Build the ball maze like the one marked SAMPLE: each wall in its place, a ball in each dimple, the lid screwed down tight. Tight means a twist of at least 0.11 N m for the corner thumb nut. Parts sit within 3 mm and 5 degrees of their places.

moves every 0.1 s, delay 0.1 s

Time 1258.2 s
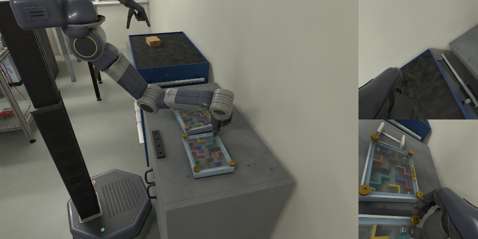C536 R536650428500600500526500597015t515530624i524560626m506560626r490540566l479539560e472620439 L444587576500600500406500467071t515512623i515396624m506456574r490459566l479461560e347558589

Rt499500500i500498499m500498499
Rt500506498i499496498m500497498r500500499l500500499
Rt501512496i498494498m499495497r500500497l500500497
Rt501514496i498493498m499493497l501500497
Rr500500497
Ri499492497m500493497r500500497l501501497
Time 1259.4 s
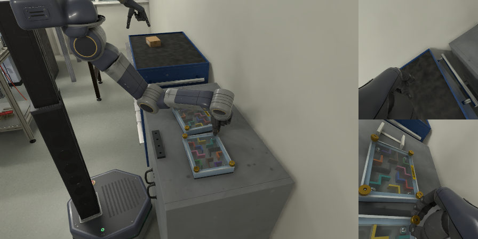C536 R536650428500600500526500597012t515531624i524559626m506559625r490541559l479540553e472620439 L444587576500600500406500467071t515512623i515396624m506456574r490459566l479461560e347558589

Rl500501499
hold
Rt501510498i498494498r499501499l500501499
Rt501510497
Rr500501499
Rr500501499
hold
R499499498500501500500
R499499498500506500500
R500499499500512500500i499493497m500494497
R499499499500519500500t501512497i499492497m500493497
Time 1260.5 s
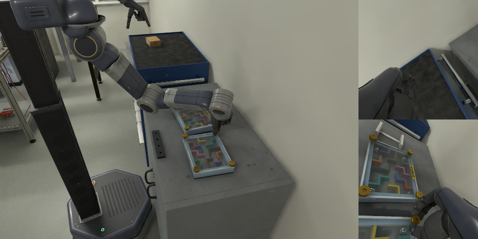C536 R536650428500600500529500596012t515532624i524559626m506559626r490543556l478542551e471620440 L444587576500600500406500467071t515512623i515396624m506456574r490459566l479461560e347558589

R499499499500524500500t500508498i499494498m500495498
R499499499500526500500
R499499499500526499500t501509497
R499499499500526499500t502509497e480508512
R499500499500526500500m499494497
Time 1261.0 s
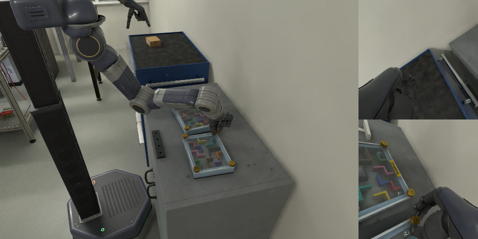C536 R536650428500600500567500574012t514531624i524559626m507559626r490543556l478542551e462625444 L444587576500600500406500467071t515512623i515396624m506456574r490459566l479461560e347558589

R499500499500525500500i498494498
R499499499500525500500t502510498
R499499499500526500500t502510497
R499499498500526500500t502511497i499493498
R499499498500526500500
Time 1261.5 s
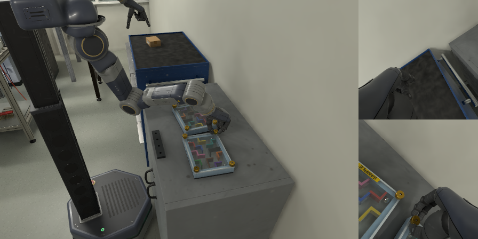C536 R536650428500600500594500534012t515531624i524559626m506559625r490543556l478542551e451629449 L444587576500600500406500467071t515512623i515396624m506456574r490459566l479461560e347559589

R499500499500526500500
R499500499500526500500e489500508
R499500499500525500500e492498511
R499499499500525500500t502509498i498494498m500495499
R499499499500526500500t501508498m500496499
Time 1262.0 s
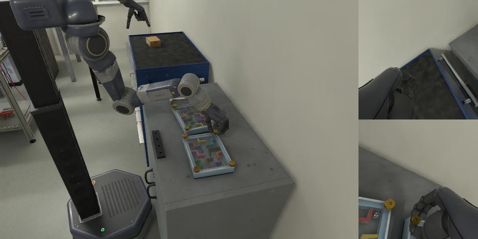C536 R536650428500600500599500485012t515532624i524559626m506558625r490543556l478542551e443630452 L444587576500600500406500467071t515512623i515396624m506456574r490459566l479461560e347558589

R499499499500526500500
R499499499500526501500
R499499499500526501500
R499500499500526500500
R499500499500526500500
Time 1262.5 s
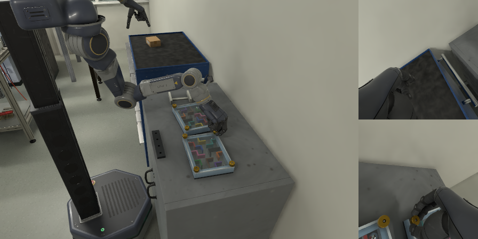C536 R536650428500600500580500440012t515531624i524559626m506559626r490543556l478542551e444627459 L444587576500600500406500467071t515512623i515396624m506456574r490459566l479461560e347559589

R499500499500526500500t502509498
R499500499500526500500
R499500499500526500500t502511496i499493497m500495497
R499500499500526500500
R499500499500525500500t502512496i498492497
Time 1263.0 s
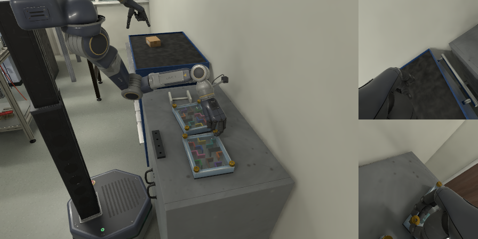C536 R536650428500600500542500409012t515531624i524559626m506558625r490543556l478542551e450621466 L444587576500600500406500467071t515512623i515396624m506456574r490459566l479461560e347559589

R499499499500525501500
R499499499500525501500m500494498e522481510
R499499499500520500500
R499499499500514500500
hold
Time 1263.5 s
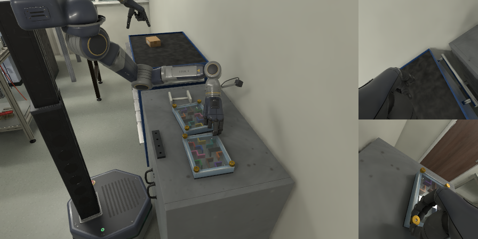C536 R536650428500600500498500400012t515532624i523559625m506558625r490543556l478542551e460612471 L445587576500600500406500467071t515512623i515396624m506456574r490459566l479461560e347559589

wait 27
Rt501510497i499494498m500496498
Rt500504499i500498499m500498499
Rt500499500i500501500m500501500
Rt500498500i500502500m500502500
Rt500497500i499503500m500503500
Rt500496500i500504500m500504500
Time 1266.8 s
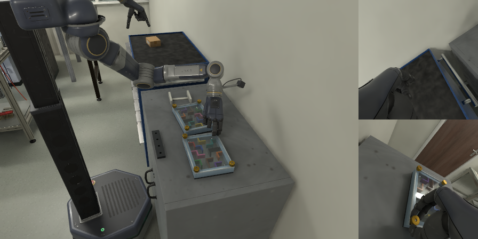C536 R536650428500600500492500400017t515529624i523561625m506561625r490543556l478542551e462611471 L444587576500600500406500467071t515512623i515396624m506456574r490459566l479461560e347559589

Rt500494500i500508500m500509500r500499502l500499501
Rt500497500r500498506l500498505
Rr500499504l500499504
Rr500499507l500499503
Rt500500501l501498503
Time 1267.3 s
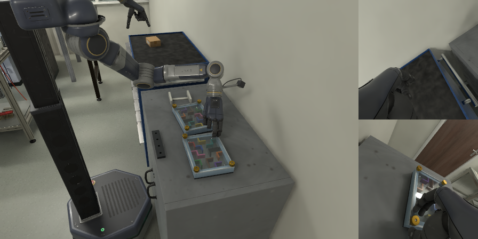C536 R536650428500600500492500400029t515524624i524569625m506569625r490541560l478540555e462611471 L444587576500600500406500467071t515512623i515396624m506456574r490459566l479461560e347559589

Rr500499504
Rr500500502l501499502
Rl500500501
Rl500501501
hold
Rl500501501
hold
R500500499500494499500
R500500499500485500500
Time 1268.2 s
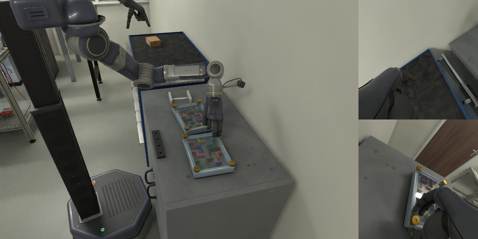C536 R536650428500600500492500400030t515524625i524569625m506569625r490540566l478539559e462611471 L444587576500600500406500467071t515512623i515396624m506456574r490459566l479461560e347559589

R499501499501469500500
R499500499501457500500
R499499499500454500500
R499500499500456500500
R500500498500457499500
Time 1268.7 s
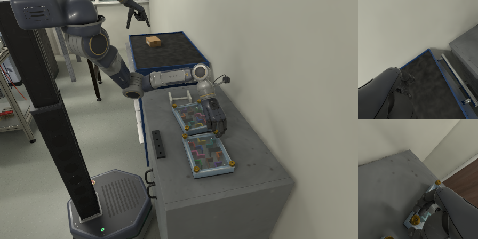C536 R536650428499600500550500413030t515524625i523569625m506569625r490540566l478539559e449622466 L444587576500600500406500467071t515512623i515396624m506456574r490459566l479461560e347559589

R500500498500457499500
R499500498500457500500e494510479
R499500498501457500500
R500500499501457500500
R500501499501457500500
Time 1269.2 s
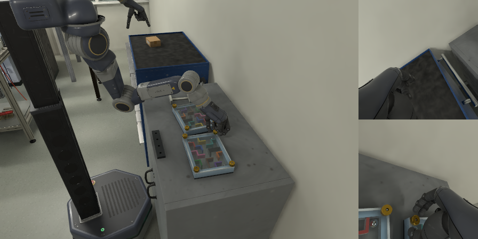C536 R536650428500600500597500478030t515524625i523569625m506569625r490540566l478539559e443629453 L444587576500600500406500467071t515512623i515396624m506456574r490459566l479461560e347558589

R499501499501457500500
R499500499501457500500
R500500499500457500500e536489493
R500499499500459500500e536487492
R499499499500467500500
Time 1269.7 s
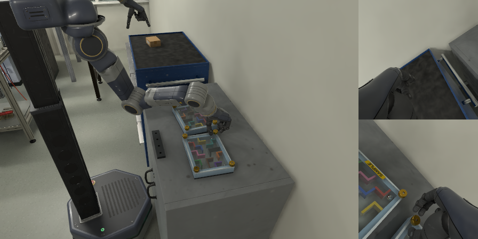C536 R536650428500600500578500562030t515524625i524569625m506569625r490540566l478539559e460625446 L444587576500600500406500467071t515512623i515396624m506456574r490459566l479461560e347559589

R499499498501477500500
R499500499501488500500
hold
hold
R499499499
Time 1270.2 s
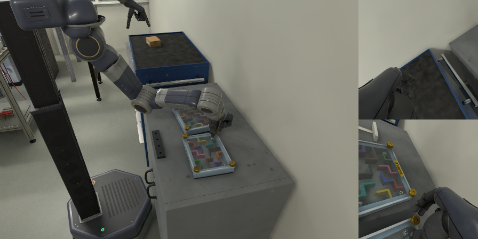C536 R536650428500600500557500582030t515524625i524569625m506569625r490540566l478539559e465623444 L444587576500600500406500467071t515512623i515396624m506456574r490459566l479461560e347559589

hold
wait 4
Rt500505500i500497500m500497500
Rt500506500i500495500m500495500
Rt500506500i500495500m500495500
Rt500505500i500495500m500495500
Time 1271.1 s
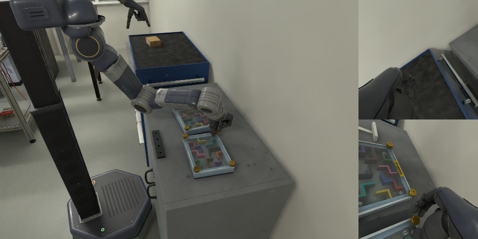C536 R536650428500600500557500582020t515530625i524565625m506565625r490540566l478539559e465623444 L444587576500600500406500467071t515512623i515396624m506456574r490459566l479461560e347559589

Rt500505500i500495500m500495500
Rt500501500i500495500m500495500
Ri500495500m500495500
Rt500507498i500497499m500498499
Rt502521493i499492497m499493496r500500498l501500499
Rt503532487i498488495m499488494r500500497l501500497
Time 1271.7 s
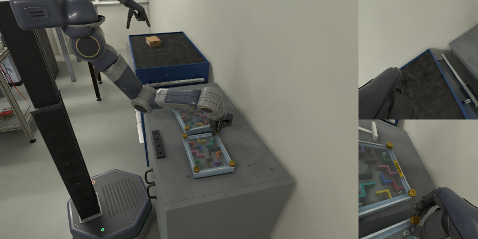C536 R536650428500600500557500582013t515531625i524560626m506560626r490540566l478539559e465623444 L444587576500600500406500467071t515512623i515396624m506456574r490459566l479461560e347559589

Rt504534485i497485494m499486493
Rr500500497l501500497
Ri496484494r500500497
Rl500500498
Ri497484493r500500497l500500498
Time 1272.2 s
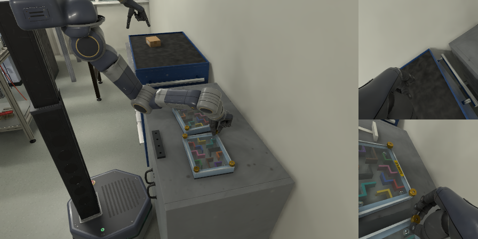C536 R536650428500600500557500582010t515534624i523560626m506559625r490540560l479539554e465623444 L444587576500600500406500467071t515512623i515396624m506456574r490459566l479461560e347559589

hold
Rr500501497l500501498
hold
hold
Ri497485494r500501499l500501499
hold
hold
Rr499501499l500501499
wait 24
Rt503532485i496484493r500501499
hold
hold
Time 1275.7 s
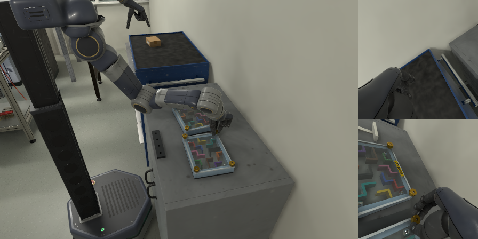C536 R536650428500600500557500582010t515534624i523559625m506559625r490543556l478542551e465623444 L444587576500600500406500467071t515512623i515396624m506456574r490459566l479461560e347559589

hold
R500499499500504500500
R500499499500509500500
R500499499500515500500
R500499499500519500500
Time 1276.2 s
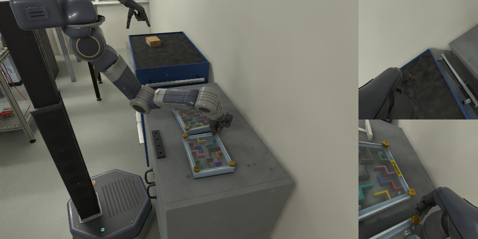C536 R536650428500600500565500576010t514534624i522560625m506559625r490543556l478542551e464624444 L444587576500600500406500467071t515512623i515396624m506456574r490459566l479461560e347559589

R500499499500521500500
R500499499499521499500
R500499500499520499500e483505508
R500499500500520500500e485503508
R500499499500521500500e485503506
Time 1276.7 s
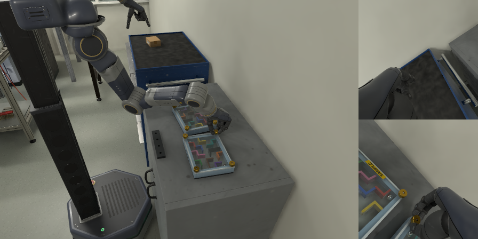C536 R536650428500600500589500546010t514534624i522559625m506559625r490543556l478542551e455627448 L444587576500600500406500467071t515512623i515396624m506456574r490459566l479461560e347559589

R500499499500521500500
R499499499500520500500
R499499499500520500500
R499499499500520500500
R499499499500521500500
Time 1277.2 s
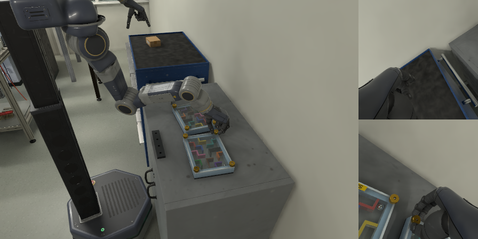C536 R536650428500600500600500505010t514534624i522560625m506560625r490543556l478542551e445629451 L444587576500600500406500467071t515512623i515396624m506456574r490459566l479461560e347558589

R499499498500521500500
R499499498500520500500
R499499498500520500500
R499499498500521500500e499496513
R499499498500521500500
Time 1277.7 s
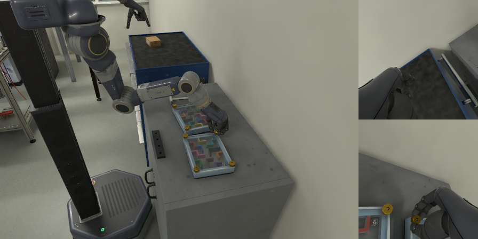C536 R536650428500600500594500466010t514534624i522560625m506559625r490543556l478542551e442629455 L444587576500600500406500467071t515512623i515396624m506456574r490459566l479461560e347559589

R499499498500520500500
R498499498500516500500
R498499498500511501500
R499499498500506501500
hold
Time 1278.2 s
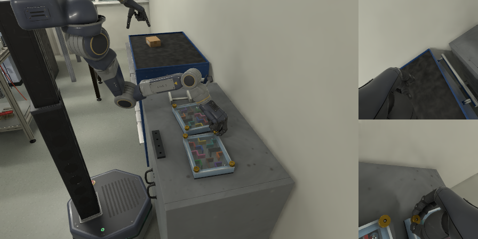C536 R536650428500600500582500443010t514534624i522560625m506559625r490543556l478542551e443627459 L444587576500600500406500467071t515512623i515396624m506456574r490459566l479461560e347559589

hold
R499499498500500500500
hold
hold
hold
hold
hold
hold
hold
hold
hold
hold
hold
hold
hold
Rt503531486
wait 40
R498499498500506500500
R498499498500512500500
R499499498500509500500
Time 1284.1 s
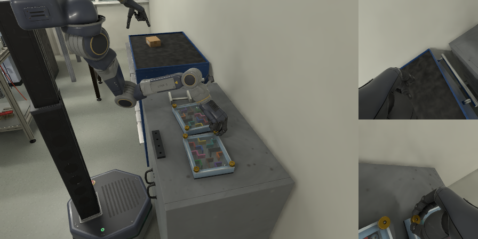C536 R536650428500600500579500439010t514534624i522560625m506559625r490543556l478542551e443627460 L444587576500600500406500467071t515512623i515396624m506456574r490459566l479461560e347559589

hold
hold
hold
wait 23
R499499498500507500500
R499499498500512500500
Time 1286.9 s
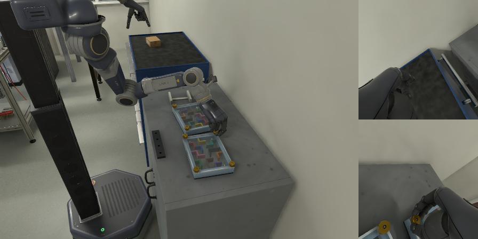C536 R536650428500600500574500433010t514534624i522560625m506559625r490543556l478542551e444626461 L444587576500600500406500467071t515512623i515396624m506456574r490459566l479461560e347559589

R499499499500508500500
R499499498500503500500
hold
hold
hold
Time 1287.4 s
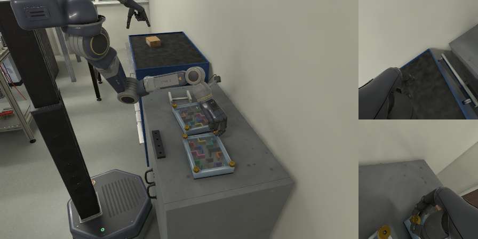C536 R536650428500600500566499424011t514534624i522560625m507559625r490543556l478542551e445624463 L444587576500600500406500467071t515512623i515396624m506456574r490459566l479461560e347559589

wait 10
Rt504530487m500485492
hold
hold
R499499499
hold
hold
hold
hold
hold
hold
R499499499500507500500
R499499500500512500500
R499499500500509500500
hold
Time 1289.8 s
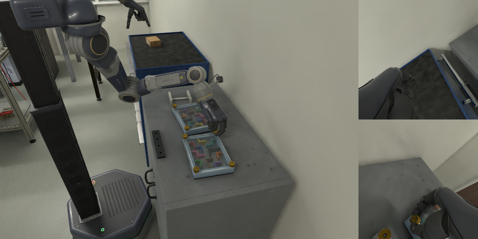C536 R536650428500600500558500419011t514534624i522560625m507560625r490543556l478542551e447623464 L444587576500600500406500467071t515512623i515396624m506456574r490459566l479461560e347559589

hold
hold
hold
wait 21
R499499499501507500500
R499499499501513500500
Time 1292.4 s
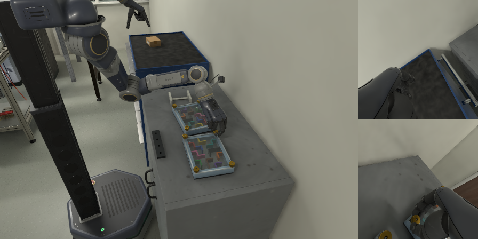C536 R536650428500600500555500417011t514534624i522560625m507560625r490543556l478542551e447623465 L444587576500600500406500467071t515512623i515396624m506456574r490459566l479461560e347559589

R499499499500509500500
hold
hold
Rt505531487i499483493m498484492
hold
hold
